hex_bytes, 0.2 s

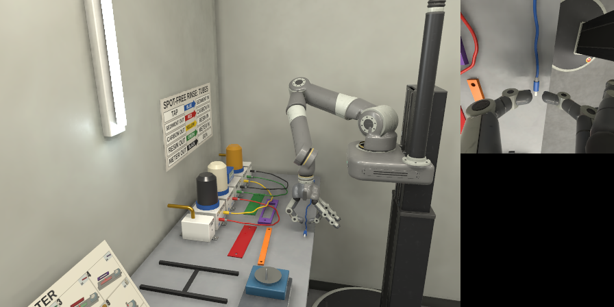R 286 716 1306, 2 100 -6, 96 -3 -27, 16, tips 0 -21 158, 30 125 157, 0 19 160, -30 122 159. Base. Camera 1570, -1 30 95, 100 3 0

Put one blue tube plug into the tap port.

80E80E8D7800800800D858007D6800800800800800836802800800800800800800
